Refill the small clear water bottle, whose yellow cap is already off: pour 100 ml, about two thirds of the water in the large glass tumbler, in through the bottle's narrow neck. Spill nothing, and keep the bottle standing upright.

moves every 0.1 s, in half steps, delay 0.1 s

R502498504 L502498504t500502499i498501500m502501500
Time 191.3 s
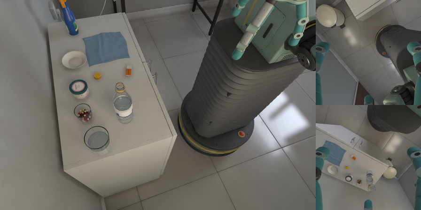C559 R535543412500600500533500406142t500418647i571541647m429541647e568523461 L557569338500600500466499594142t500582647i571459647m429459647e614540312

Lt500513493i494503501m506503501
Li478512506m522512506
Li478513505m522513505
Li478513503m522513503
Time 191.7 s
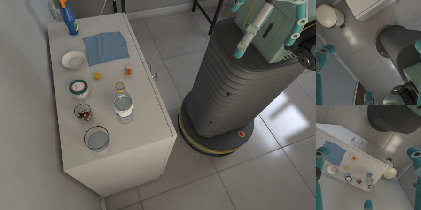C559 R535543412501600500533500406142t500418647i571541647m429541647e568523460 L557569338500600501466499594136t500593641i558466650m442466650e614540312

Li485509500m515509500
L502496502i489507499m511507499
Li491505498m509505498
Li493504497m507504497
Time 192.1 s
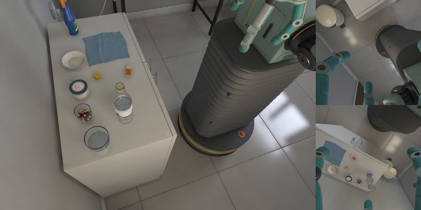C559 R535543412500600500533500406142t500418647i571541647m429541647e568523460 L557569338500600501466499594106t500595640i539478651m461478651e614540312

Li494504497m506504497
Lt500501500i495503497m505503497
Lt500502500
Lt500502499i498501499m502501499
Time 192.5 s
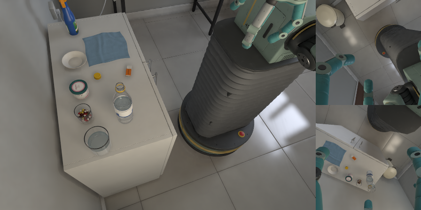C559 R535543412500600500533500406142t500418647i571541647m429541647e568523460 L557569338500600501466499594095t500596640i531483647m469483647e615540312

Lt500502499
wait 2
L502498504
L502496506
L504496506
hold
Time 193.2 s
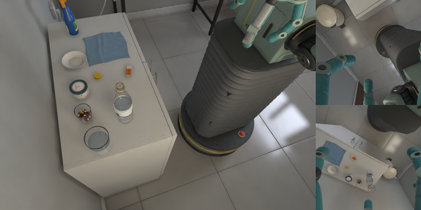C559 R535543412501600500533500406142t500418647i571541647m429541647e568523460 L557569338500600501466499594095t500598638i530483647m470483647e614540312

hold
hold
hold
L492498502
L480500500498502504500
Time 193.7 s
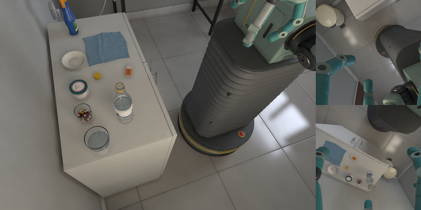C559 R535543412501600500533500406142t500418647i571541647m429541647e568523460 L557568338500600501466499594095t500598638i530483647m470483647e615540312

L454510487498504506500
L428520477496504510500
R502500502 L409530465496506512500
L397536460494506516500
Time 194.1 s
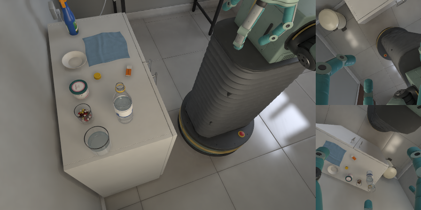C559 R535543412500600500533500406142t500418647i571541647m429541647e568523460 L551570336497600500468499595095t500598638i530483647m470483647e611541313

L391540458494508518500
L389542460494508518500
L391544460496510518500
L393546458494510520500
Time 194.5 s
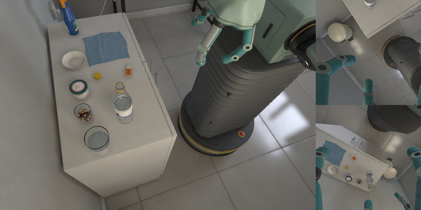C559 R535544411500600500533500406142t500418647i571541647m429541647e568523460 L531577329488599497472500596095t500598638i530483647m470483647e600547313

L395550458494510522500
L397552456494508522500
L399556458496510522500
L403558459496510522500
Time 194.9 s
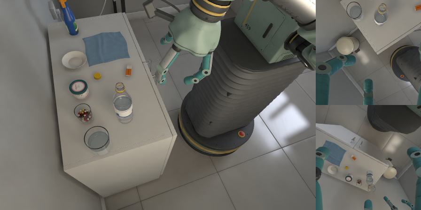C559 R535543412500600500533500406142t500418647i571541647m429541647e568523461 L512586321476597495478500597095t500598638i530483647m470483647e590555313

L405562461496510522500
L407562461496510524500
L407566463496510524500
L409572465496510524500
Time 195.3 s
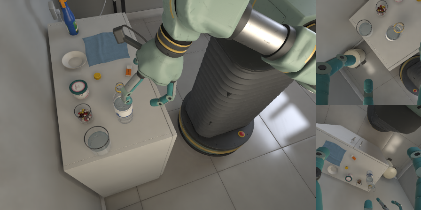C559 R535543412500600500533500406142t500418647i571541647m429541647e568523461 L494597313464593495484499599095t500598638i530483647m470483647e581565312

L410578467496510524500
L412582467498510524500
L416588471498512526500
L422596475498512524500
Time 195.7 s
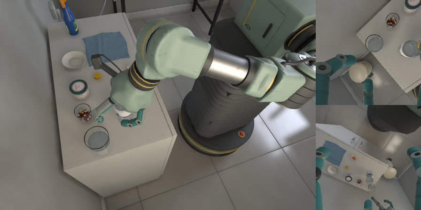C559 R535543412500600500533500406142t500418647i571541647m429541647e568523461 L477611307452588496490500599095t500598638i530483647m470483647e573577313

L432604477498510524500
L442606479498510522500
L456606485500508522500
L470598492500508518500
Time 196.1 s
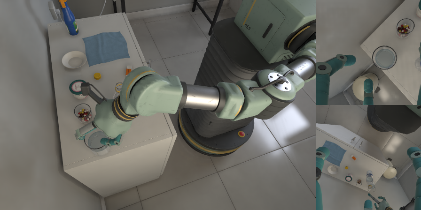C559 R535543412500600500533500406142t500418647i571541647m429541647e568523461 L463629302440580498497499600095t500598638i530483647m470483647e568592314

L484578498500506514500
L494550500
L500524502500502506500
hold
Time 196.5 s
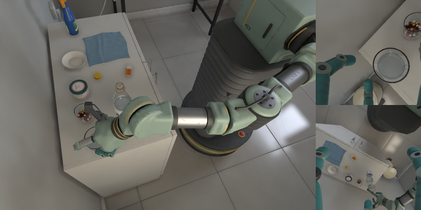C559 R535543411501600500533500406142t500418647i571541647m429541647e568523461 L458644300434575501501499600095t500598638i530483647m470483647e567603312

hold
hold
L502496504
hold
L504500508
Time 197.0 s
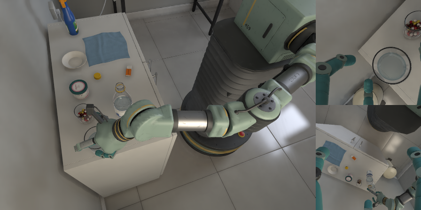C559 R535543412500600500533500406142t500418647i571541647m429541647e568523461 L458645300433574501501499600095t500598638i530483647m470483647e568605312

L508506512
L510528514
L508558512
L506582508
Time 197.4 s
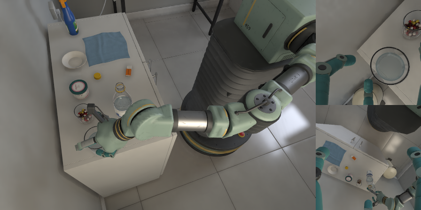C559 R535543412501600500533500406142t500418647i571541647m429541647e568523461 L459647302433574501501499600095t500598638i530483647m470483647e569605311

L504586502
L502572502
L504552502
L504532504
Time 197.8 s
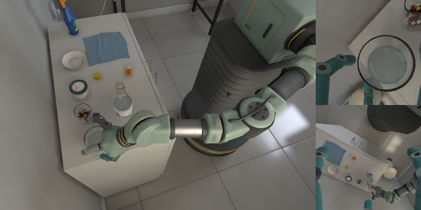C559 R535543411501600500533500406142t500418647i571541647m429541647e568523461 L459661302433574501501499600095t500598638i530483647m470483647e569614311

hold
hold
hold
hold
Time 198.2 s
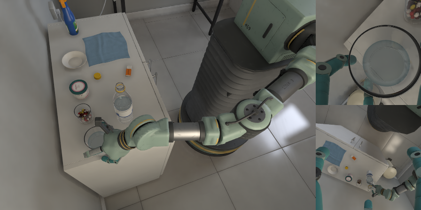C559 R535543412500600500533500406142t500418647i571541647m429541647e568523461 L459666302433574501501499600095t500598638i530483647m470483647e569616311

hold
L504496504
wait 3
Lt500482508i488507500m512507500
Lt500467513
Lt500464512i489506500m511506500
Lt500464506
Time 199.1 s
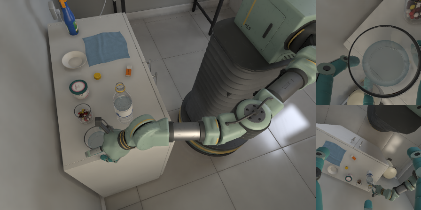C559 R535543412501600500533500406142t500418647i571541647m429541647e568523461 L459666302433574501501499600067t500576648i521488647m479487647e569616311

L504496502t500463503i492506498m507508498
Lt500463501i488514495m510516495
Lt500463498i488517493m510520493
Lt500462497m510521493
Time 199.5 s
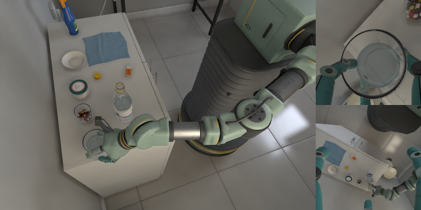C559 R535543412500600500533500406142t500418647i571541647m429541647e568523461 L459666302433574501501499600064t500563651i521480649m480480649e569616311

Lt500463498i489519494
hold
hold
L504490502
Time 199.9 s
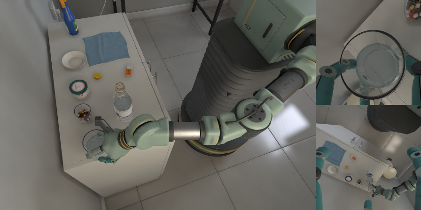C559 R535543412501600500533500406142t500418647i571541647m429541647e568523461 L459666302433574501501499600063t500560651i521479649m481479649e569616311

L504480500
L504458502
L504434504
L506406508498502500500
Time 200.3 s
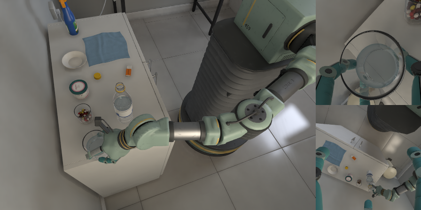C559 R535544411501600500533500406142t500418647i571541647m429541647e568523461 L459664302433574501501499600063t500560651i520479649m480479649e569615311

L512388508
L512376512496508498500
L514376516496512496500
L516378524492520492500
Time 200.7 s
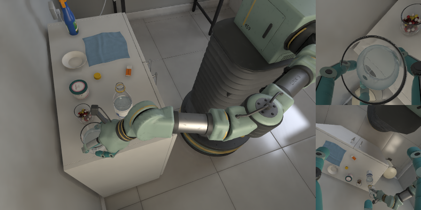C559 R535543412500600500533500406142t500418647i571541647m429541647e568523461 L460647302433575501502501600062t500560651i519478649m481479649e570605309

L518382528490524490500
L520390532488530488500
L521406536486534488500
L523428540486536488500
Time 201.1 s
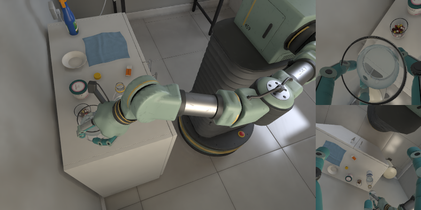C559 R535543411501600500533500406142t500418647i571541647m429541647e568523461 L463628306438578506516506598062t500560651i519478649m481479649e569592313

L523450542486534488500
L523470542488530488500
L521484544490524490500
L521492540494514494500
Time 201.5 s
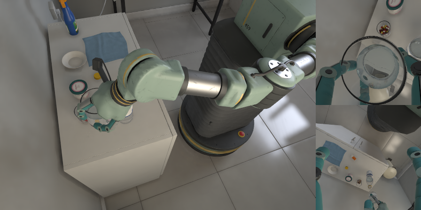C559 R535543412501600500533500406142t500418647i571541647m429541647e568523461 L466618313446583511537512592062t500560651i519478649m481479649e566584319

L518496532496508498500
L514494518
L510496508
hold
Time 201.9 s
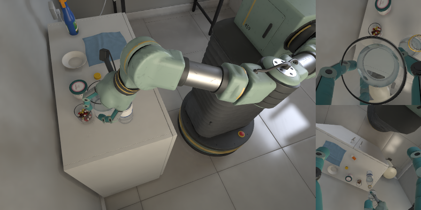C559 R535543412501600500533500406142t500418647i571541647m429541647e568523461 L469618318449585512544514589062t500560651i519478649m481479649e568583317

L504496504
hold
hold
L508494504498500498500
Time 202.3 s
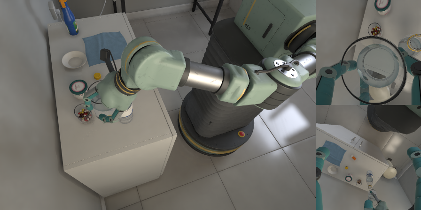C559 R535543412501600500533500406142t500418647i571541647m429541647e568523461 L469618318449585512544514589062t500560651i519478649m481479649e568583317

L510494502496500498500
L516494500490502496500
L520496498486502494500
L526498500480502490500
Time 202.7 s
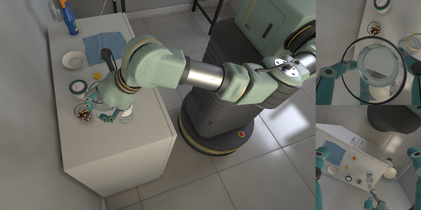C559 R535543412501600500533500406142t500418647i571541647m429541647e568523461 L470618318450586510544515588062t500560651i519478649m481479649e568582317

L530498502474504486500e496490512
L534498509468506484500e496484514
L534500515464506481500
L532502520464506483500
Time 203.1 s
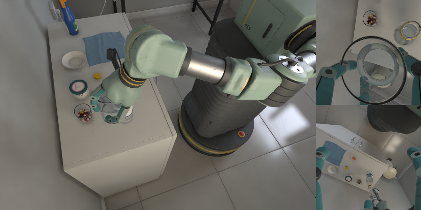C559 R535543412501600500533500406142t500418647i571541647m429541647e568523461 L474619318457590498548525584062t500560651i519478649m481479649e569580317

L528500524468504484500
L524500524474504486500
L520498522478504490500
L514498518484502492500
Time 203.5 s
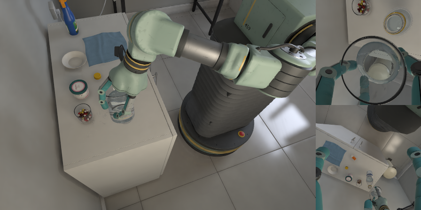C559 R535543412501600500533500406142t500418647i571541647m429541647e568523461 L479620320465592481553536576062t500560651i519478649m481479649e569575320

L510496512490502496500
L506494508
hold
hold
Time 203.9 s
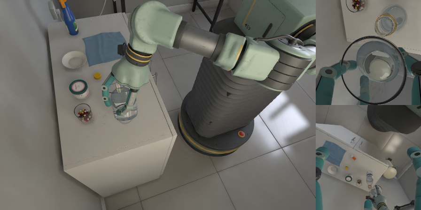C559 R535543412501600500533500406142t500418647i571541647m429541647e568523461 L481620322468591475556540573062t500560651i519478649m481479649e568573322

hold
hold
hold
hold
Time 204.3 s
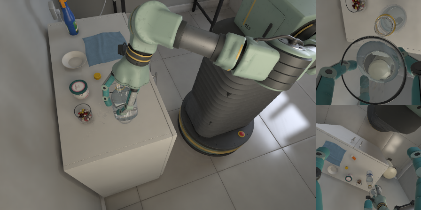C559 R535543412501600500533500406142t500418647i571541647m429541647e568523461 L481620322468591475556540573062t500560651i519478649m481479649e568573322

hold
hold
L504492504496500498500
L504488506490498496500
